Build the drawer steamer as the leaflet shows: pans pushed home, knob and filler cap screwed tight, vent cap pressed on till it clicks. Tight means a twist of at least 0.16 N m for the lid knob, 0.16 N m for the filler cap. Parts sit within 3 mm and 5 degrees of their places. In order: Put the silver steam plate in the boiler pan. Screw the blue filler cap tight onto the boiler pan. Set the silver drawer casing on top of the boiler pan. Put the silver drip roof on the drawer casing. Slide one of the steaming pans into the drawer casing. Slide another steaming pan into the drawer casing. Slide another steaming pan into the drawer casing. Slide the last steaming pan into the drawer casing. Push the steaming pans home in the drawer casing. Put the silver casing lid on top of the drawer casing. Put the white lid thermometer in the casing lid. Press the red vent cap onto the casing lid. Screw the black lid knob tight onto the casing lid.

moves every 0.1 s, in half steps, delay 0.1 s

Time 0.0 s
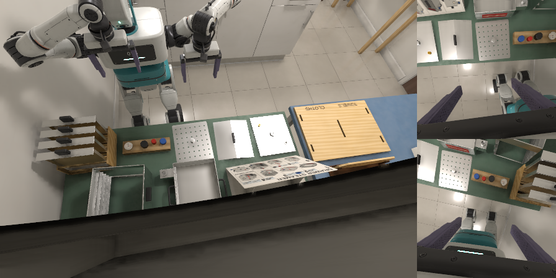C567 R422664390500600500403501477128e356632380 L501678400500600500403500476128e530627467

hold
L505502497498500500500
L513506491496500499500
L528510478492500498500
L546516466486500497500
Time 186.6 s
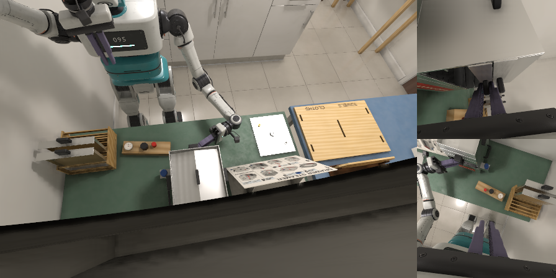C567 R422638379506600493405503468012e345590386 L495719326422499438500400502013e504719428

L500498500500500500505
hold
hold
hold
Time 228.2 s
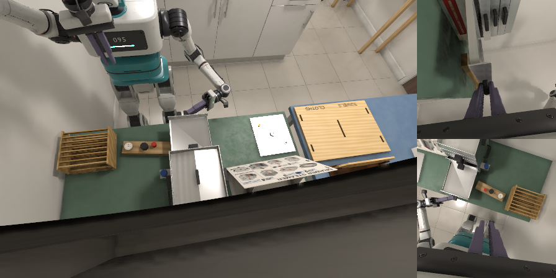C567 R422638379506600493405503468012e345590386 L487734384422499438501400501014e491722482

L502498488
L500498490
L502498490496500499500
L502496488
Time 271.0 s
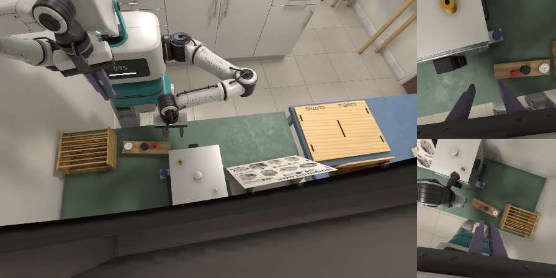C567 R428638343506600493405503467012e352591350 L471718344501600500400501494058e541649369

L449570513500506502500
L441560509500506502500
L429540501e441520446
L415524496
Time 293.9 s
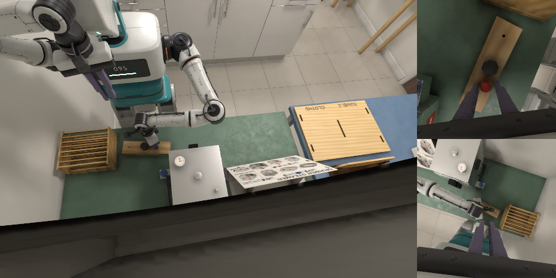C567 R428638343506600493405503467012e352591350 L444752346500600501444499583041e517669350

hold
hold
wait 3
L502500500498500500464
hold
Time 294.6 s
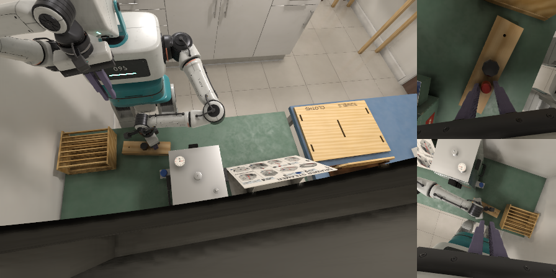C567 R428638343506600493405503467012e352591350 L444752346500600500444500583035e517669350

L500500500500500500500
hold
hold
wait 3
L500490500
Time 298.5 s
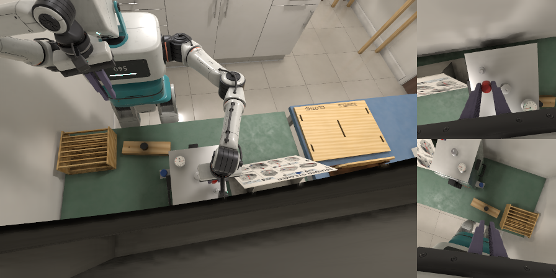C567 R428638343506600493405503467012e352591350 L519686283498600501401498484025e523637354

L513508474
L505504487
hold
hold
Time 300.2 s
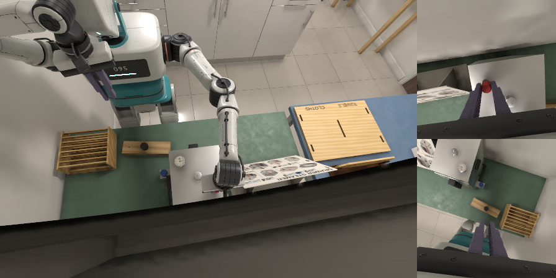C567 R428638343506600493405503467012e352591350 L520690279500600499401500484025e520638352

L502504500
L500504500
L500504500
L500504500
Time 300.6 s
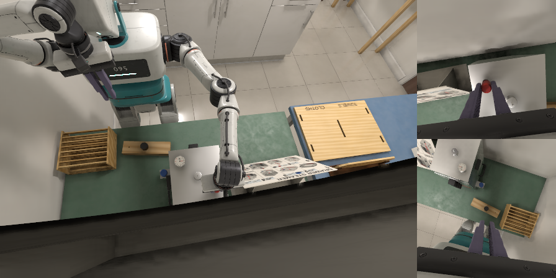C567 R428638343506600493405503467012e352591350 L520690279500600499401500484025e521638352

L500506500
L500506500
L500506500
L500504500
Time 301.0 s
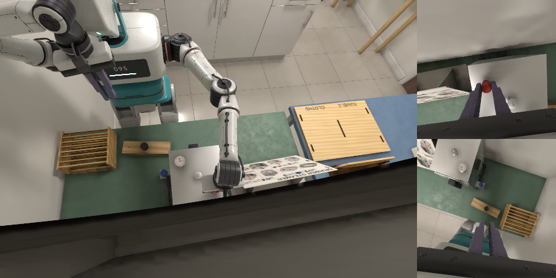C567 R428638343506600493405503467012e352591350 L520692279500600499401500485025e521639352

L500504500
L500504500
L500504500
L498504500
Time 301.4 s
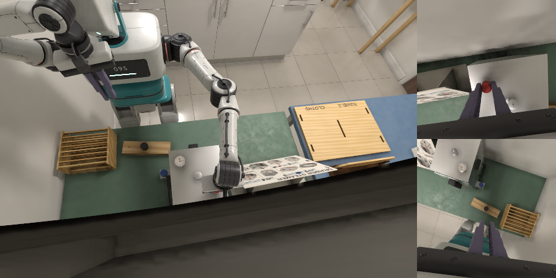C567 R428638343506600493405503467012e352591350 L520693279500600499401500485025e521640352

L498504500
L500504500
L500504502
L500504502
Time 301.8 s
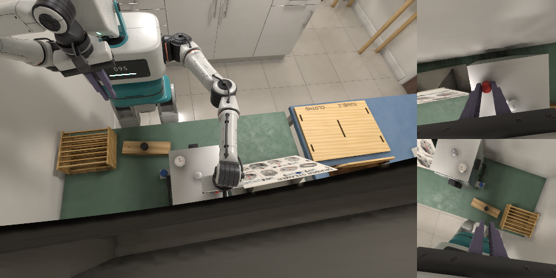C567 R428638343506600493405503467012e352591350 L520693279500600499401500484025e522640353

L500508502
hold
L500500500
hold
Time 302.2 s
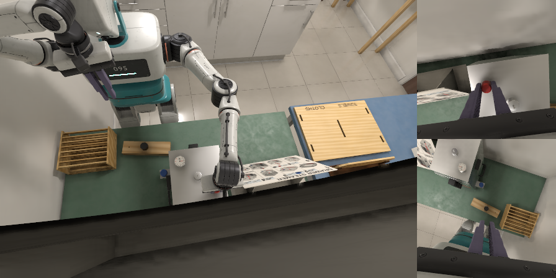C567 R428638343506600493405503467012e352591350 L520693279500600499401500485025e522640353

hold
hold
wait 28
L500504502
L500510502
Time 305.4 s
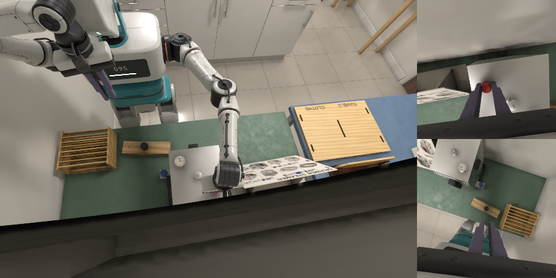C567 R428638343506600493405503467012e352591350 L520693279500600499401500484025e522640353

L500514502
L500516502
L500518502
L498518502
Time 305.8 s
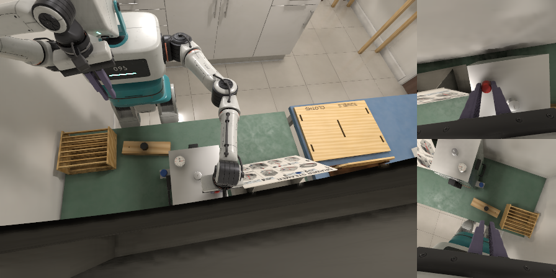C567 R428638343506600493405503467012e352591350 L520694279500600498401500484025e522640353

hold
L498520502
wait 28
L498518502
L498516502
L498514502
L498512502
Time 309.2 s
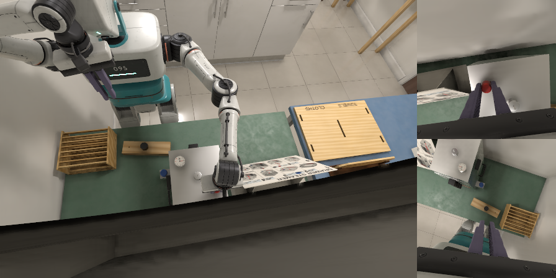C567 R428638343506600493405503467012e352591350 L520694279500600498401500484025e522640353

L498510502
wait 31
L498508502
L498506502
hold
L498504502
hold
hold
hold
hold
hold
hold
hold
hold
hold
hold
hold
hold
hold
hold
hold
hold
hold
hold
hold
hold
hold
hold
hold
hold
hold
hold
hold
L500502502
L500500500
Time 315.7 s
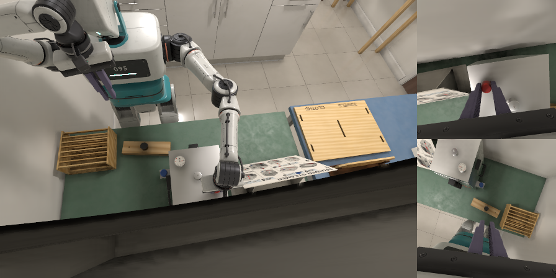C567 R428638343506600493405503467012e352591350 L520694279499600499401499485025e522640353

L498498500
hold
L498496502
hold
hold
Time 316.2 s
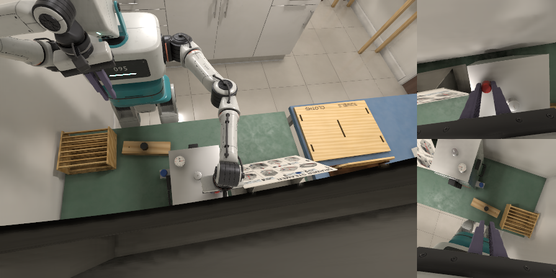C567 R429638343506600493405503467012e352591350 L520693279500600499401500485025e522640353

L498498500
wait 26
L498498500500500500517
hold
hold
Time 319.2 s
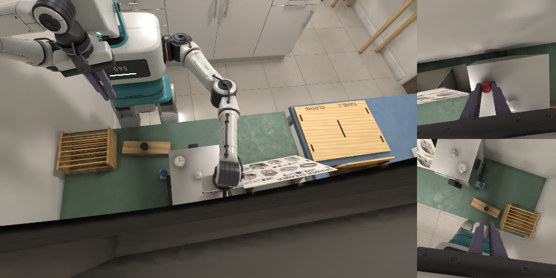C567 R429638343506600493405503467012e352591350 L520693279500600499401500485025e522640352

hold
L502498500
L504490503
L502478502
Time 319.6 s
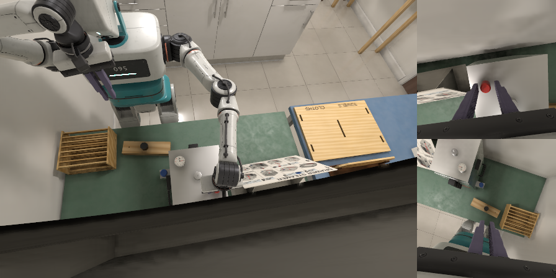C567 R428638343506600493405503467012e352591350 L520693279500600499401500485042e521640352

L502464502
L499458504
L500472502
hold
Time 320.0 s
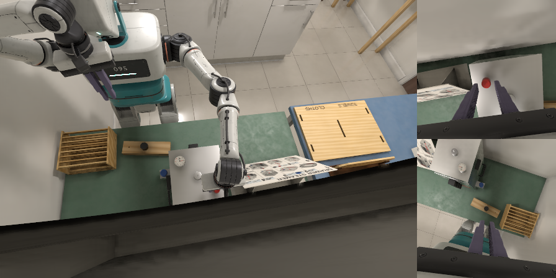C567 R428638343506600493405503467012e352591350 L520685279500600499401499485042e519636352

L500500500
hold
L500500502500500500504
L497496507
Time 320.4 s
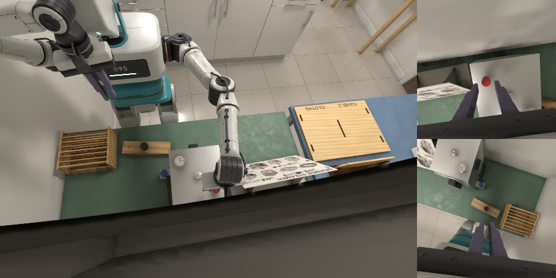C567 R428638343506600493405503467012e352591350 L520684280500600499401500485042e519636352

L490492519500500500503
L479488537500498500500
L467488555500494500500
L461492568500490500500e556500547
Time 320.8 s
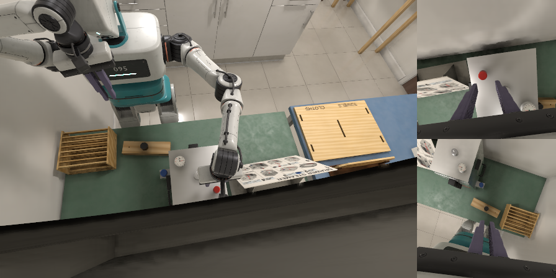C567 R428638343506600493405503467012e352591350 L515682287500600499402500482046e528636358

L455500575502488502500
L452506581502486502503
L450510582502486502505
L452508583504484503500e532502537
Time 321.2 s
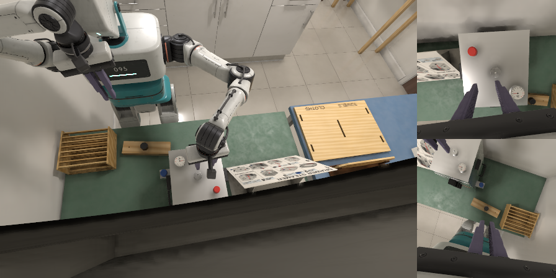C567 R428638343506600493406503467012e352592350 L505683305501600498404500473050e539638368

L452504584504484503500
L452502583502484502500
L452504581502484500503
L450504582504486501500
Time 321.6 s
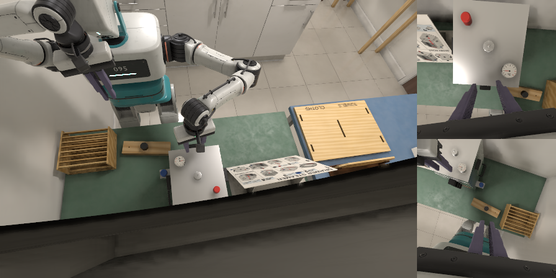C567 R428638343506600493405503467012e352591350 L494684325501600498408500460053e545638376

L448504582504486503500
L452516570502484502500
L454532559502484500500e503498505
L456552539504486503500
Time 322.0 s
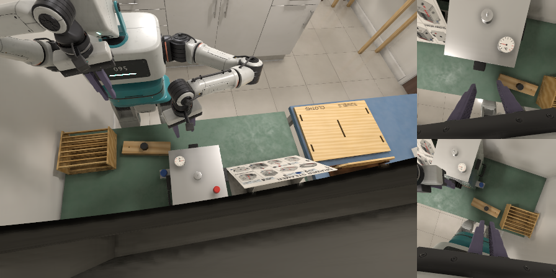C567 R428638343506600493405503467012e352591350 L484688339501600498413500450053e546638378

L459568521502486502503
L458580517502486500500
L454580518502486500500
L454580520500486502500
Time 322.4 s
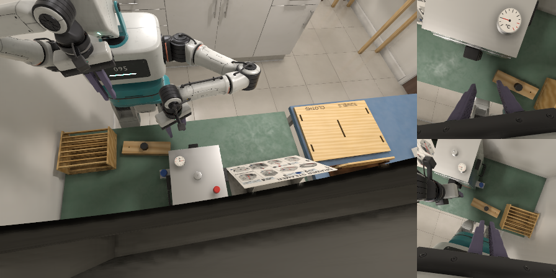C567 R428638343506600493405503467012e352591350 L474707344501600500420501440056e543643372

L456582518500484502500
L456580516500484502500e476530467
L455576514500486502500
L446562508500488500500
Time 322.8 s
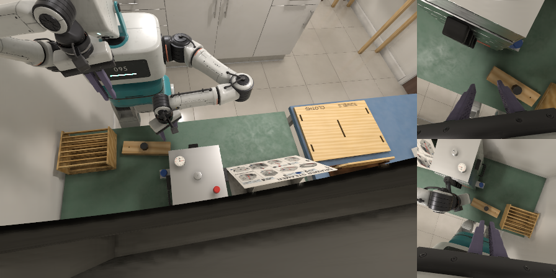C567 R428638343506600493405503467012e352592350 L463724347500600500427500431056e538650365

L433548500500488500504
L423538489500486502500
L418530481500486502500
L414528482500488502500
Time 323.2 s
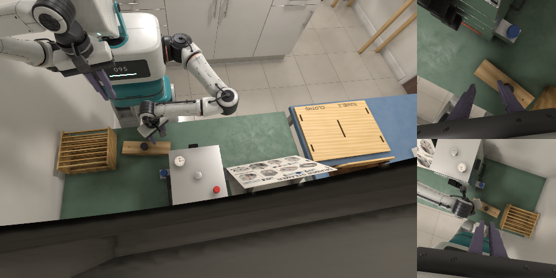C567 R428638343506600493405503467012e352592350 L448732345500600500434500425058e523657352

L413530486498488502500
L429532489498490500497e429518468
L449534492500494500500
L471530494
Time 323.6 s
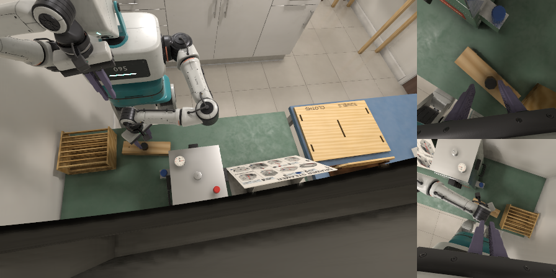C567 R428638343506600493405503467012e352591350 L432739342501600500440501420060e506661344

L490524498
L498512498
L500504500
hold
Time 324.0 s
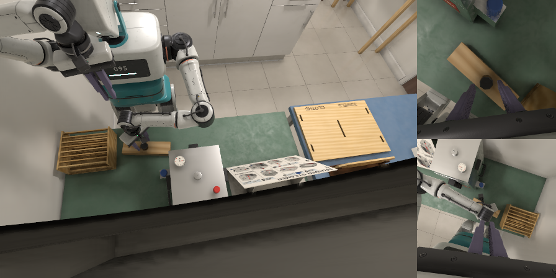C567 R428638343506600493405503467012e352591350 L431742342500600500440500420057e505663344

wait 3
L500504500
L500510500500498500503
L500522500
L502530500500500500497
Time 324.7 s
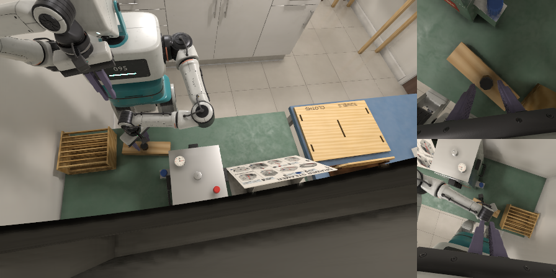C567 R428638343506600493405503467012e352591350 L431744342500600500441500420057e505665345

L502532500
L500530500
L500522500
L498514502
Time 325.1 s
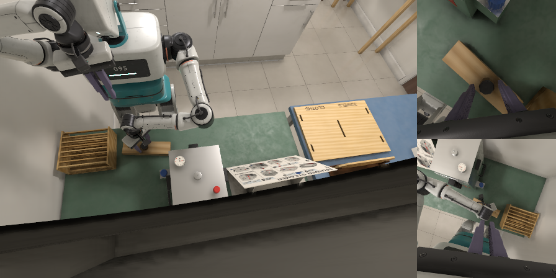C567 R428638343506600493405503467012e352591350 L431751342500600500440500420054e505669345

hold
hold
L500500500500500502460
L500500500500500500460
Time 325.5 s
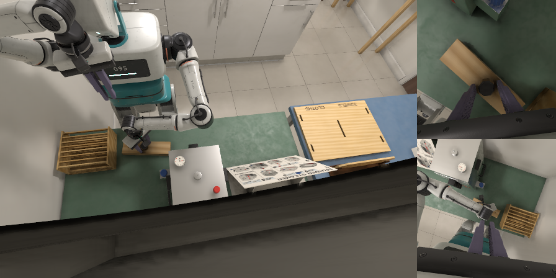C567 R428638343506600493405503467012e352591350 L431752342500600500440500420039e505669345

L500500500500500500490
L500500500500500500490
L500500500500500500490
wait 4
L500490500
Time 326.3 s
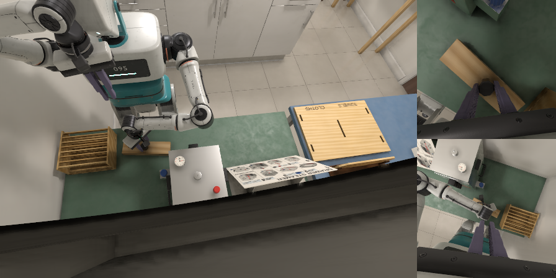C567 R428638343506600493405503467012e352591350 L431752342500600500440500420038e505669345

L500476500
L504458503e505472497
L511448504500498500500
L529446508500494500500
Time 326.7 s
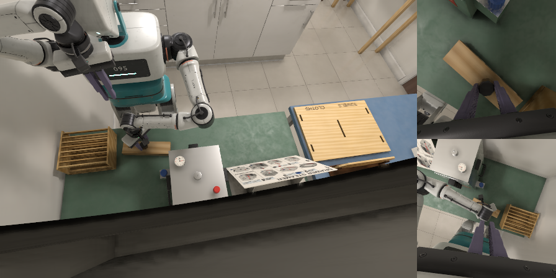C567 R428638343506600493406503467012e352591350 L431745343500600499440500420038e507664345

L549452509500492500500
L571458509500490500500
L586464510502486498500
L590466511502486498500e582470550
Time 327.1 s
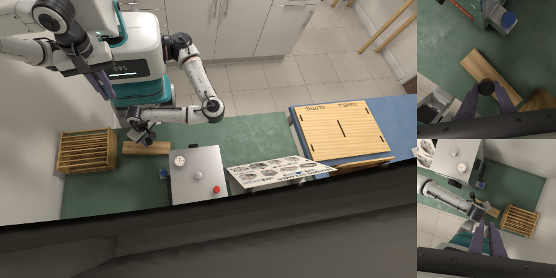C567 R428638343506600493405503467012e352591350 L444735345499600499446499416038e522659352

L586464510500486498500
L576458506500484498500
L567450502502482498500
L554436494502480498500
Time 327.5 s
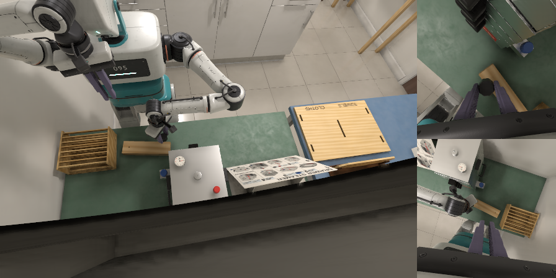C567 R428638343506600493405503467012e352591349 L462726346500600499457499410038e538652364

L545422486500476498500
L542416483500474498500
L539418485500476500500
L539416487500476500500
